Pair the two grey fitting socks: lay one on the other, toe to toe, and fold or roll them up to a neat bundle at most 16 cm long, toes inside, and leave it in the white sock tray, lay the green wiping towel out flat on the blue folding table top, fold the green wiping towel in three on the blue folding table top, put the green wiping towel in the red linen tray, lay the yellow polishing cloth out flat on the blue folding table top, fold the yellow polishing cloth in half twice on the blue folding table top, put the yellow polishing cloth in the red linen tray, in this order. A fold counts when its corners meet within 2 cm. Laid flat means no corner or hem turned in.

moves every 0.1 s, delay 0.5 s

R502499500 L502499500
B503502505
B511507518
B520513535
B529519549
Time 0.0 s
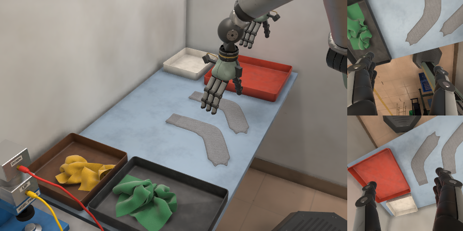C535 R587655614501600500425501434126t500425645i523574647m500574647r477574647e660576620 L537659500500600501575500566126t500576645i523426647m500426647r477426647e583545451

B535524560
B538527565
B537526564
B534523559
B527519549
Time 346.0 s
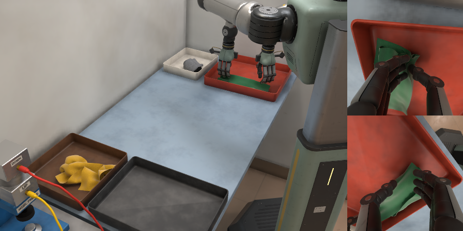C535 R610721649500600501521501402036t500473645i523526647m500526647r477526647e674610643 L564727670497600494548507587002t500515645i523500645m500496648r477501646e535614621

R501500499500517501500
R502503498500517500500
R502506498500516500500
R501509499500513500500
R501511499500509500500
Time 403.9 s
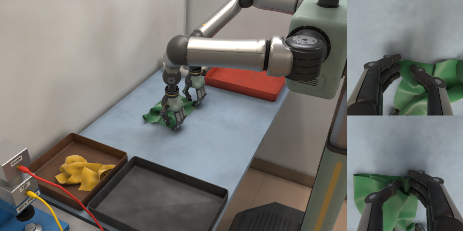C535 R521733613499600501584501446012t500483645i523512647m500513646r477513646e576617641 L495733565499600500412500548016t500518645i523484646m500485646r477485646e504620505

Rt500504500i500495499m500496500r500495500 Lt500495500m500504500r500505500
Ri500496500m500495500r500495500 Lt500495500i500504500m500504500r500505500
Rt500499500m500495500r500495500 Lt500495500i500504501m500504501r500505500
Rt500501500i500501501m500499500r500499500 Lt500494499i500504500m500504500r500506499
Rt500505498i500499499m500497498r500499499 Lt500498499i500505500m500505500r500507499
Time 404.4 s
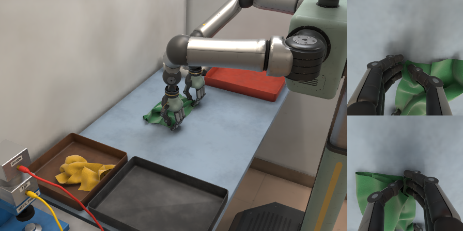C535 R521733613499600501584501446002t500488644i523504646m500507646r477507646e576617641 L495733566499600500412499548007t500513645i523489646m500489646r477489646e504620505

R501502500t500509497i500498499m500496498r500498499 Li500505500m500506500r500507499
Rt500509497m500495498r500497499 L501502499i500505500m500501499r500507499
Ri500498499r500497499 Lt500496498i500500499m500502499r500503498
Lt500491497i500501499m500503499r500505498
Lt500488495i500502498m500505498r500506497
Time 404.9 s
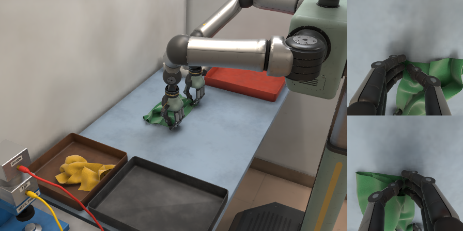C535 R521733613499600501584501446001t500488645i523501647m500506647r477502647e576617641 L495732565499600500412499548002t500512646i523494647m500492647r477492648e504620505

hold
Lt500489496m500506498
hold
hold
Rt500510495i500498499m500493497r500498498 Lt500487495i500501500m500507498r500508497
Rt500511495 Lt500487494m500507497
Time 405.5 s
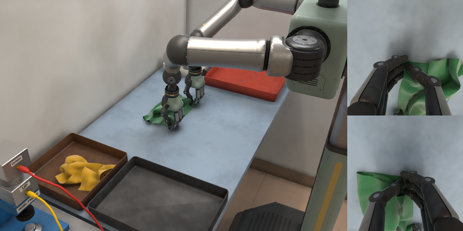C535 R521733613499600501584501446000t500489645i523499645m500507647r477500646e576617641 L495733566499600500412500548001t500511646i523500645m500493647r477494648e504620505

Rm500492497
R502502500
Rr500499500
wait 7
L501501499
R502501500 L501500499
hold
R502500500 L501499499
hold
R502499499 L501498499
R502498499
R501498500 L501497499i500501500m500506498
R501497500 L501496499
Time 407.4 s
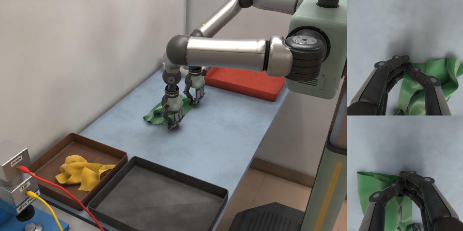C535 R521733614499600501584501446000t500490644i523497644m500507647r477499645e576617641 L495733565500600500412500548000t500510645i523500645m500493647r477494648e504620505

R501495499 L501495499
R501494499 L501494500
R501494500 L501494500t500494498
R501494500 L501494499
R500494500 L501494499
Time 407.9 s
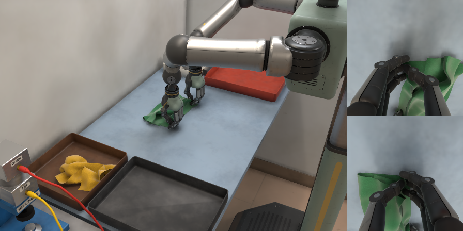C535 R521732614499600501584501446000t500491644i523497644m500508647r477498644e576617641 L495732565500600500412500548000t500504642i523501645m500494646r477501645e504619504

R500494500 L501494500i500501499m500508497r500501499
R501493499 L501494500t500494497
R501494499 L501495499
L501497499
hold
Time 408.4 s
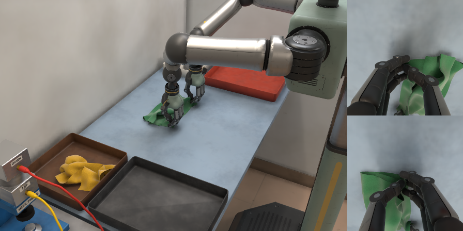C535 R521730614499600501584501446000t500491644i523497644m500508647r477498644e576615642 L495729565499600500412500548000t500504643i523501645m500493647r477501645e504617504

Lm500508497
hold
Li500499500r500499500
hold
L501498499
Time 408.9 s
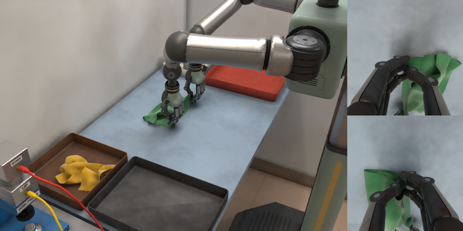C535 R521727614499600501584501446000t500491644i523497644m500508648r477498644e577614642 L495727565500600500412500548000t500503643i523502644m500493647r477502644e504616503

R501494500500499500500 L500493499
R501486500 L500486498
R501477499500498500500 L500478497
R501472499500496500500 L500472496
R501468501500496500500 L499468497
R501468501500497500500 L499469496
R502469500e503480500 L500469496
R503470499 L502469496
R505470498500500499500 L503470494
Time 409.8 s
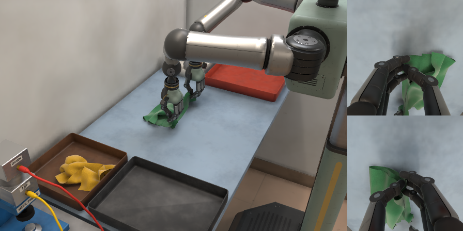C535 R521719614499600501586501449000t500491644i523497644m500508648r477498644e578608643 L495718565499600500412499548000t500503643i523501644m500493647r477501644e503611501

R505470498 L505471494
R506470497 L506470495e503481495
R507470497 L506470494
R509470497 L507469494e505475496
R509469497 L508469494e506473497
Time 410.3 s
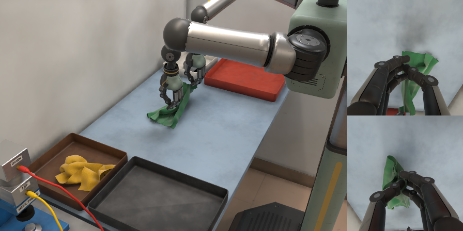C535 R522704614499600501588501452000t500491644i523497644m500508648r477498644e581598645 L494703563499600500412499548000t500503643i523501644m500493647r477501644e503601495

R510470496e508479499 L509470494
R510470495e508474495 L509471494e507479495
R510470494 L509470494e510474496
R510471494 L509471493
R510471495e509481497 L510472493e508480494
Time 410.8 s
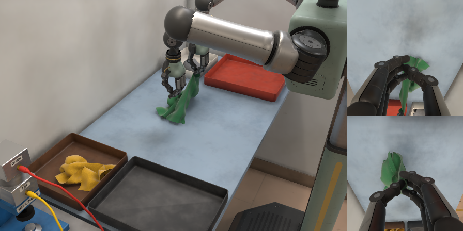C535 R525688612499600501588501452000t500492644i523497644m500509648r477498644e586588646 L497687560499600500412499548000t500503643i523501644m500493647r477501644e505588491

R510472496e511473493 L511472494e512475496
R511472495 L512471494
R513472494e512482495 L513471493
R513472493e513478493 L512471492e511482493
R512472493e513476491 L511472491e515475493
